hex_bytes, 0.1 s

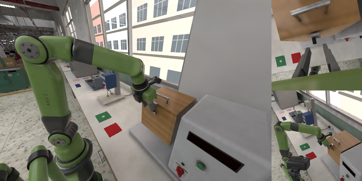R 67 280 380, 31 92 25, 64 0 -77, 38. Camera 618, 0 43 90, 100 0 0

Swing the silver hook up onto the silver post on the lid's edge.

7C47FF72F800800800827
